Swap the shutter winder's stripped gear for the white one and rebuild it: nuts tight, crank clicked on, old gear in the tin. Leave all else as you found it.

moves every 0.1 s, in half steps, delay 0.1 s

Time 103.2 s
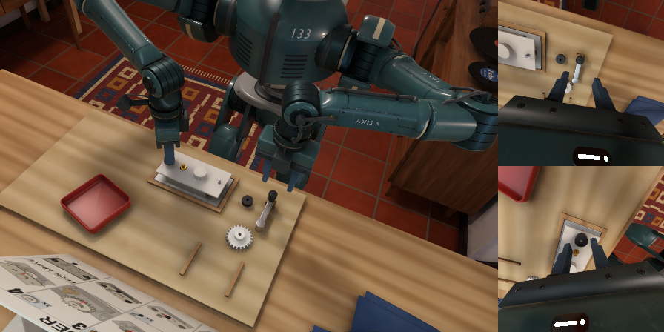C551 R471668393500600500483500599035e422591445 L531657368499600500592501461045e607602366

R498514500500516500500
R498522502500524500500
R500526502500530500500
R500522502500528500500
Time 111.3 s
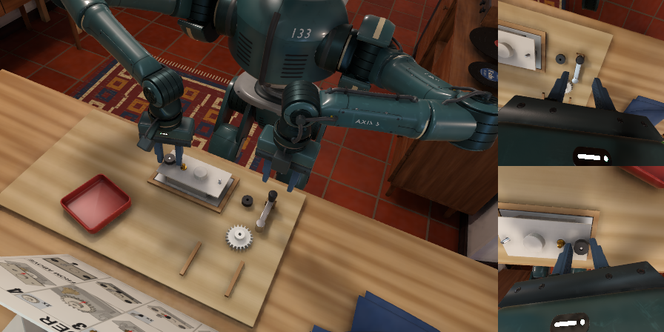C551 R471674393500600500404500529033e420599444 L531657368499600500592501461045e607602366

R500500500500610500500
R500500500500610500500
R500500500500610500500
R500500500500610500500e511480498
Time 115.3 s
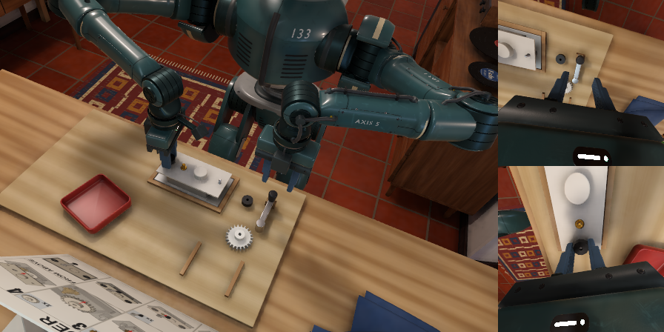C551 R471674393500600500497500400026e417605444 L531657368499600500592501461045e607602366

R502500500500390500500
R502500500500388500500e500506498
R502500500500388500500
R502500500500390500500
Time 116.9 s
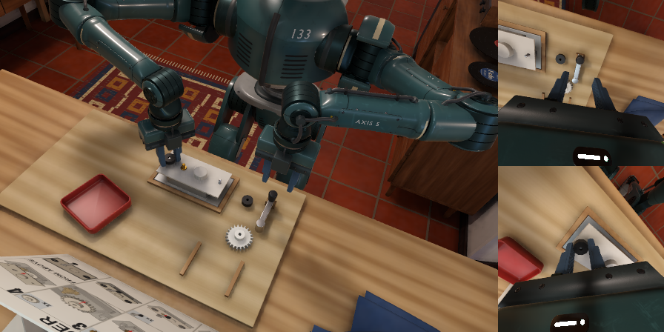C551 R471674393500600500587500549031e416610444 L531657368499600500592501461045e607602366

hold
R500500500500502500500
hold
hold
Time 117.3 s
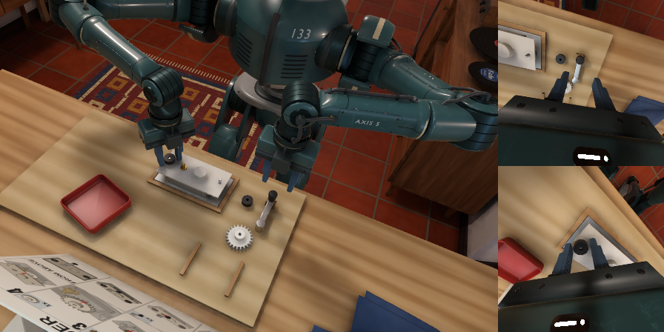C551 R471674393500600500587500549033e416610444 L531657368499600500592501461045e607602366

R500500500500512500500e500492502
R500500500500534500500
R500500500500562500500
R500502500500588500500
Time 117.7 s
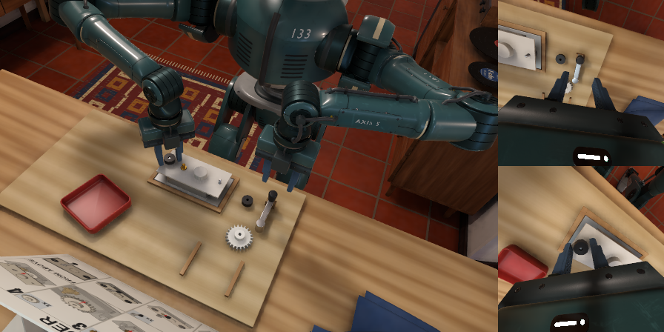C551 R471674393500600500596500527033e417609444 L531657368499600500592501461045e607602366

R500500500500604500500e502490500
R500500500500608500500
R500498500500610500500
R500500500500610500500e504488499
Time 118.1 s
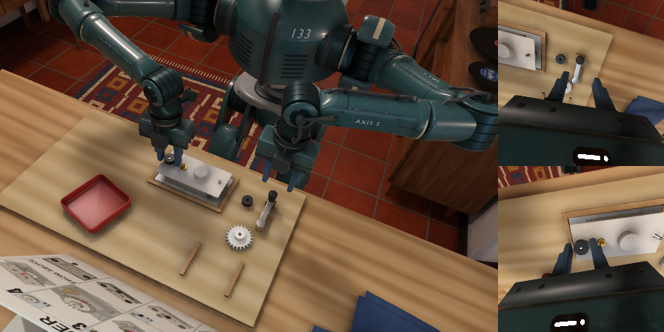C551 R471674393500600500592500460033e417608444 L531657368499600500592501461045e607602366

R500500500500610500500
R500500500500610500500
R500500500500610500500
R500500500500610500500e504486499
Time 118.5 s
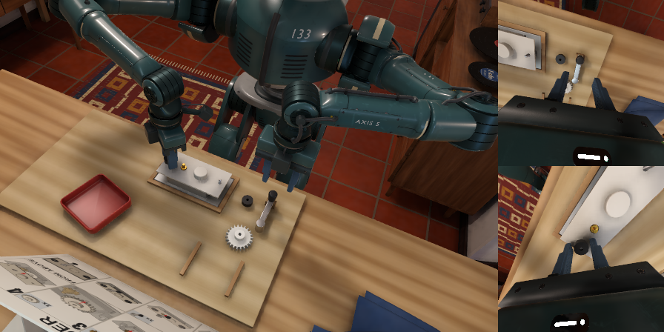C551 R471674393500600500526500403033e417606444 L531657368499600500592501461045e607602366

R500500498500612500500
R500500498500610500500
R500502500500610500500
R500500500500610500500e504486501
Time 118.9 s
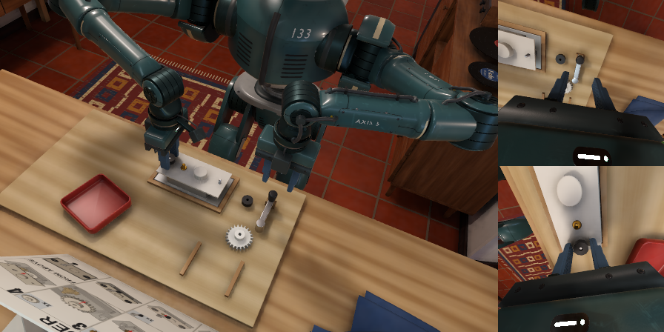C551 R471674393500600500447500415033e418603444 L531657368499600500592501461045e607602366

R500500500500610500500
R500498500500610500500
R500500500500610500500e506484501
R500500500500610500500
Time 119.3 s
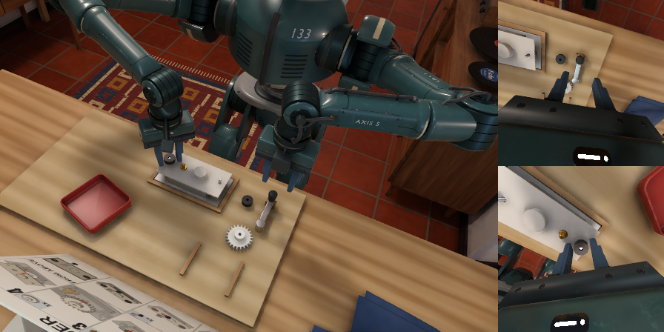C551 R471674393500600500402501480033e419600444 L531657368499600500592501461045e607602366

R500500500500610500500
R500498500500610500500
R500500500500608500500e509482498
R502500500500610500500
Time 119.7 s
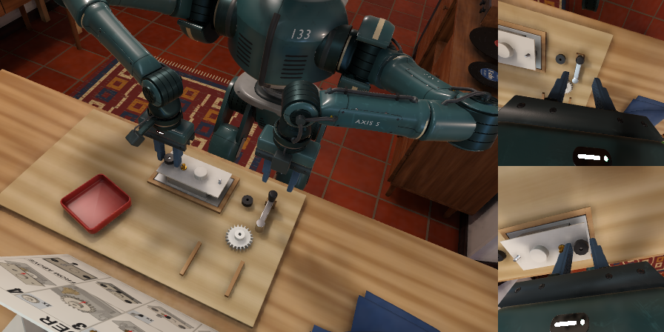C551 R471674393501600500417501556033e420597444 L531657368499600500592501461045e607602366

R500500500500610500500
R500502502500610500500
R500500500500612500500e511480498
R500498500502610500500
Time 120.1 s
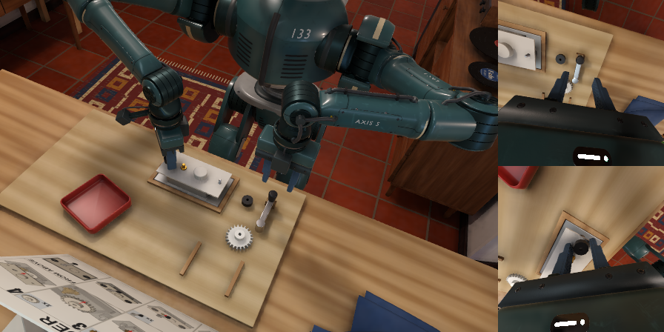C551 R471674393500600499484501599033e422594444 L531657368499600500592501461045e607602366

R500500500502598500500
R500502500500576500500
R500500500500550500500
R500498500500522500500
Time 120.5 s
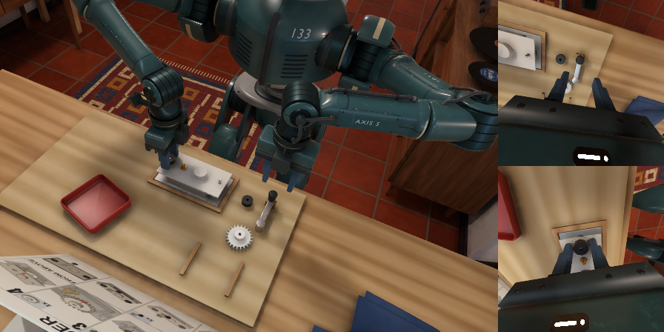C551 R471674393500600500540500592033e423591444 L531657368499600500592501461045e607602366

R500500500
hold
R500500500500500500467
hold
hold
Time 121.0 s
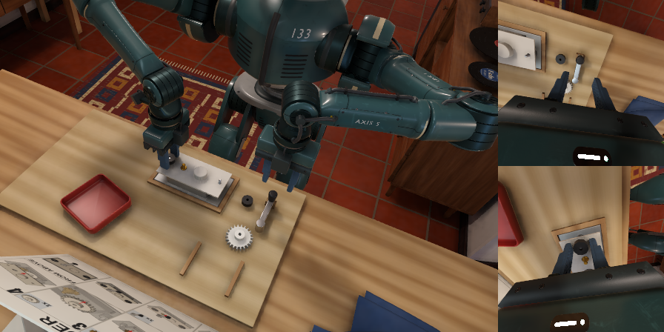C551 R471674393500600500542500591027e423591444 L531657368499600500592501461045e607602366

R500500500
hold
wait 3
R500500500500478500500
R500500500500452500500
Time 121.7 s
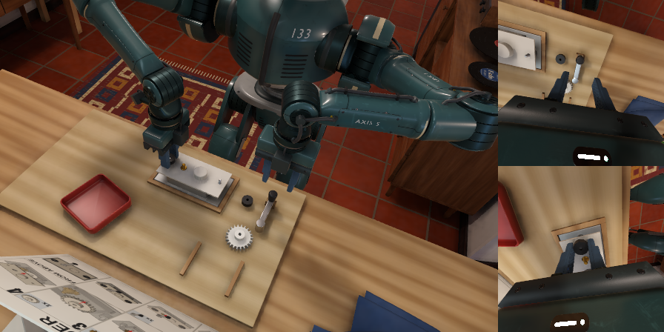C551 R471674393500600500537500593026e423591444 L531657368499600500592501461045e607602366

R500500500500422500500
R500500500500402500500e494512501
R500500500500392500500
R500500500500390500500
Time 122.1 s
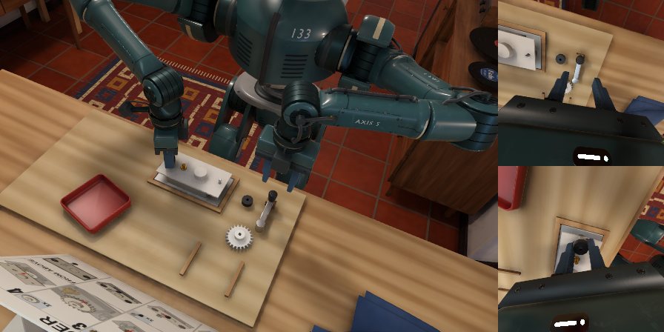C551 R471674393500600500472500596026e422594444 L531657368499600500592501461045e607602366

R500500500500388500500
R500500500500390500500e494512501
R500500500500390500500
R500500500500390500500
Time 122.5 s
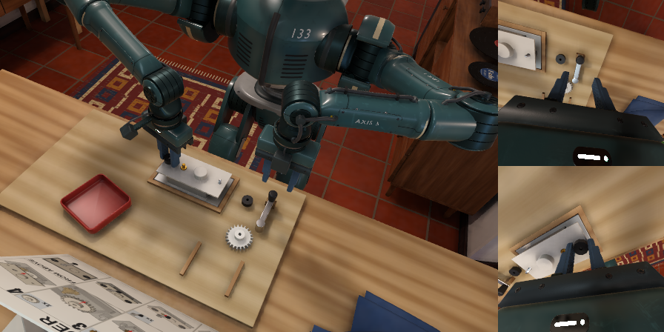C551 R471674393500600500411500546026e420598444 L531657368499600500592501461045e607602366

R500500500500390500500
R500500500500390500500e496512499
R502500498500390500500
R502500498500390500500
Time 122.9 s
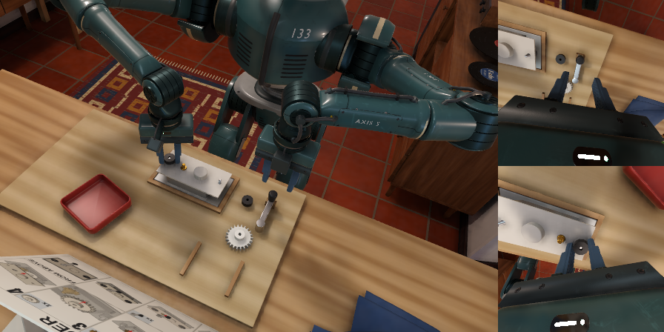C551 R471674393500600500405500468026e419601444 L531657368499600500592501461045e607602366

R502500498500390500500
R502500498500388500500e498508500
R502500500500388500500
R502500500500390500500
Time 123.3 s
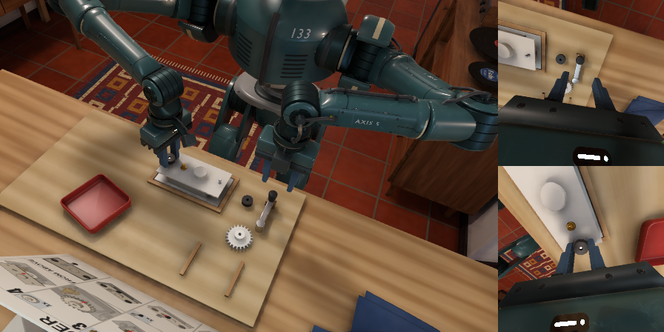C551 R471674393500600500458500409026e418603444 L531657368499600500592501461045e607602366

R502500500500390500500
R502500500500390500500e498506500
R502500500500390500500
R502500500500390500500
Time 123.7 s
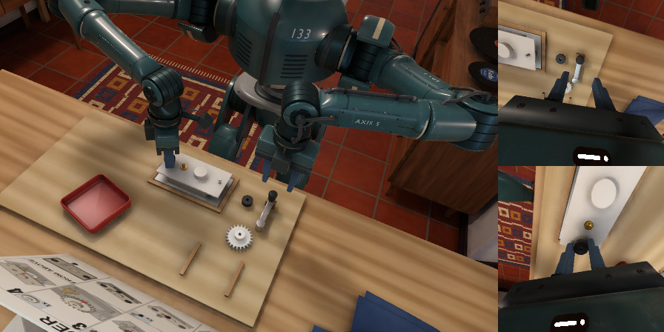C551 R471674393500600500536500407026e417605444 L531657367499600500592501461045e607602366

R502500500500390500500
R502500500500390500500e500506498
R502500500500390500500
R502500500500390500500
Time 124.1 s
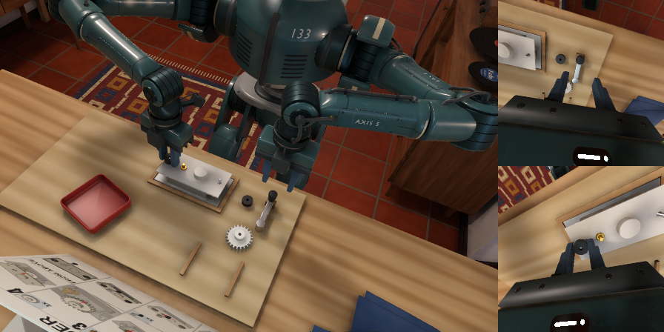C551 R471674393500600500592500462026e417607444 L531657368499600500592501461045e607602366

R502500500500388500500
R502500500500394500500e500504498
R502500500500412500500
R502500500500436500500
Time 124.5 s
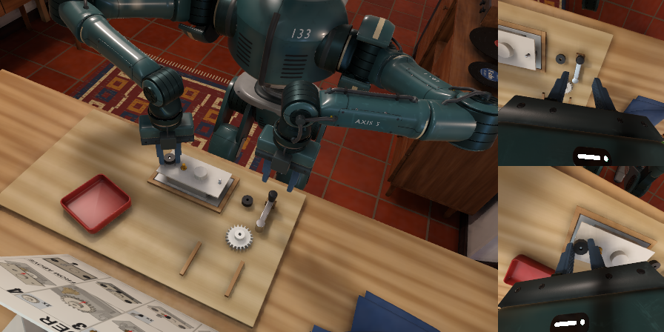C551 R471674393500600500594500534026e417609444 L531657368499600500592501461045e607602366

R502500500500464500500
hold
hold
hold
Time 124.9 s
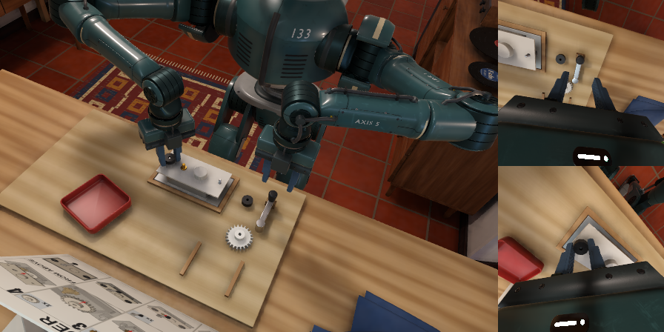C551 R471674393500600500587500549026e417610444 L531657368499600500592501461045e607602366

R500500500500500500514
R500500500500500500507
hold
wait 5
R500500500500512500500
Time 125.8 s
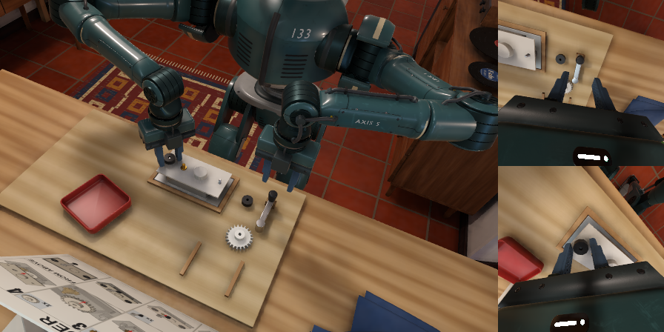C551 R471674393500600500587500549033e417610444 L531657368499600500592501461045e607602366

R500500500500534500500
R500500500500562500500
R500500500500588500500e502490500
R500500500500604500500
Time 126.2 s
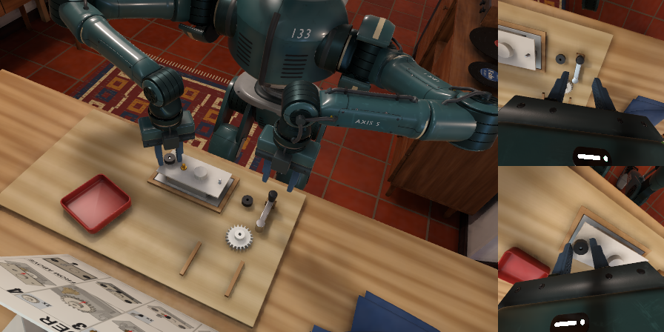C551 R471674393500600500598500519033e417609444 L531657368499600500592501461045e607602366

R500498500500610500500
R500500500500610500500e502490500
R500500500500610500500
R500500500500610500500
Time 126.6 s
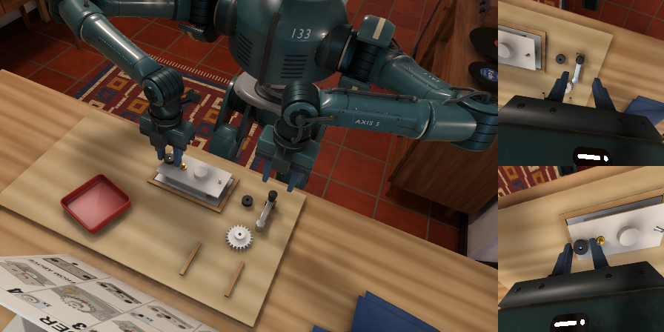C551 R471674393500600500582500443033e417607443 L531657368499600500592501461045e607602366

R498500500500612500500e502488502
R498500500500612500500
R500498500500610500500
R500500502500610500500
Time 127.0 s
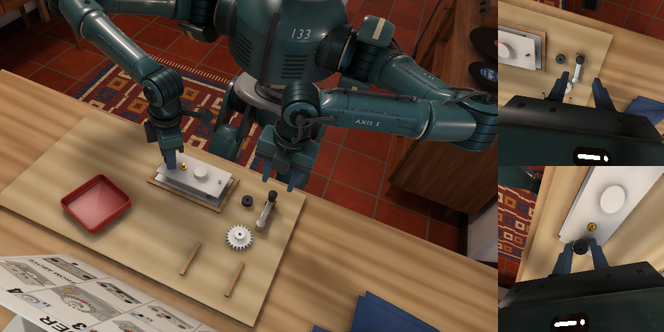C551 R471674393500600501515501401033e418605444 L531657368499600500592501461045e607602366

R500500502500610500500e504486501
R500500500500610500500
R502500498500610500500
R502500498500610500500
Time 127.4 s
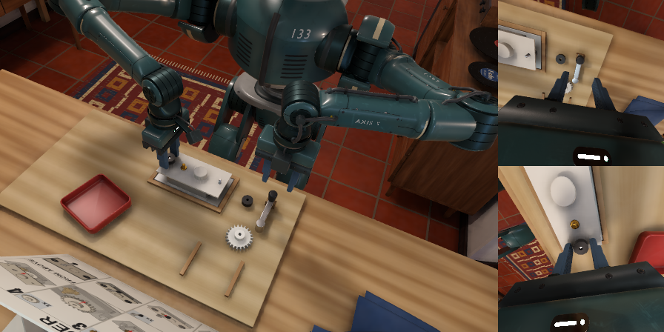C551 R471673393500600501439501421033e418603444 L531657368499600500592501461045e607602366

R500500500500610500500e506482501
R500500502500610500500
R500498500500610502500
R500500500500610502500
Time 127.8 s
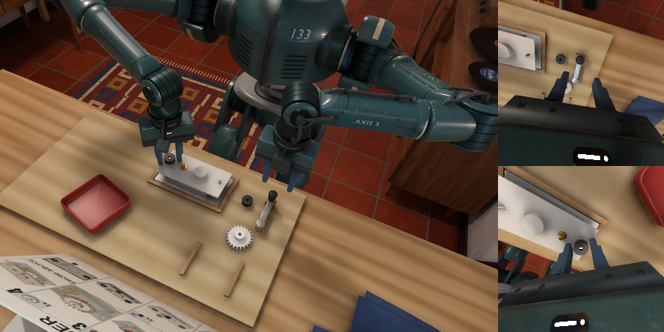C551 R471673393501600500402501479033e419600444 L531657368499600500592501461045e607602366

R500500500500610500500
R500502502500612500500e506482501
R500500500500610500500
R500500500500610500500
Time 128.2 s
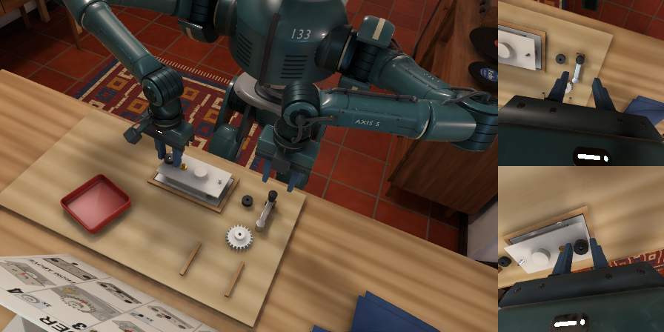C551 R471674393500600500424500565033e421596444 L531657368499600500592501461045e607602366

R500500500500608500500
R500500500500610500500e511480498
R500498500500610500500
R500500500500600500500
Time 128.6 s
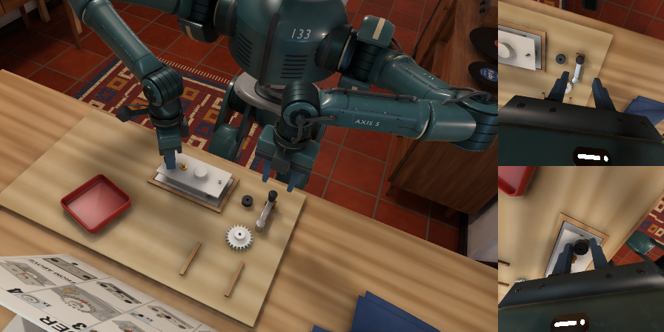C551 R471674393500600500493500600033e422593444 L531657368499600500592501461045e607602366

R500500500500578500500
R500500500500550500500
hold
R500500500500504500500
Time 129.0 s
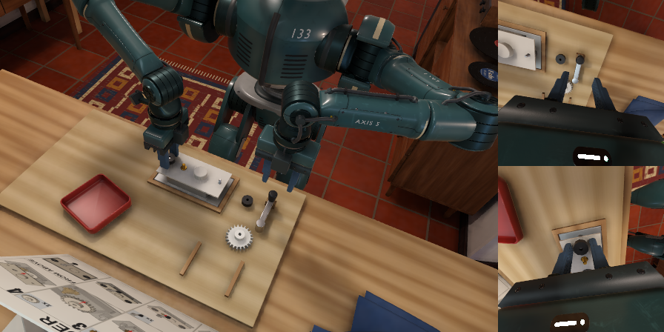C551 R471673393500600500542500591033e423591444 L531657368499600500592501461045e607602366

hold
R500500500500500500467
hold
hold
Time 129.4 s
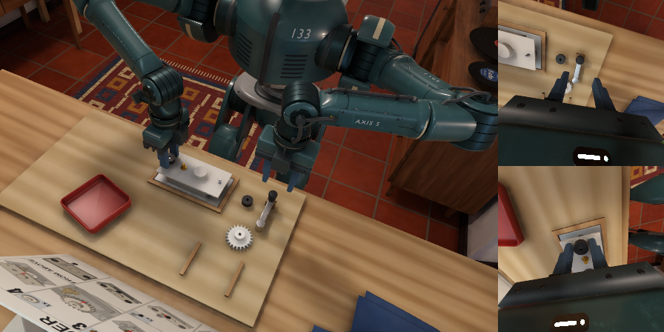C551 R471673393500600500542500591026e423591444 L531657368499600500592501461045e607602366

hold
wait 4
R500500500500478500500
R500500500500452500500
R500500500500422500500
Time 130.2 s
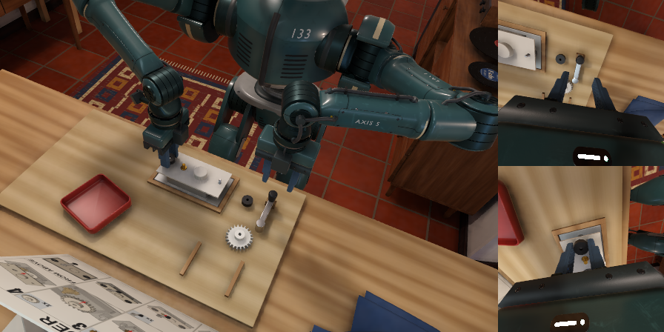C551 R471673393500600500532500595026e423592444 L531657368499600500592501461045e607602366

R500500500500402500500e494512501
R500500500500392500500
R500498500500390500500
R500498500500390500500
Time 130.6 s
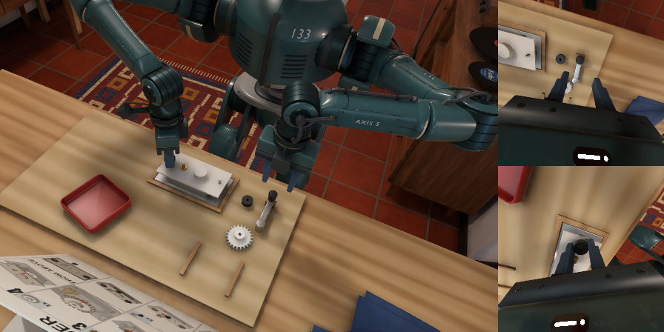C551 R471673393500600500462500592026e421596444 L531657368499600500592501461045e607602366

R500498500500390500500e494512501
R500498500500390500500
R500498500500390500500
R502498500500390500500
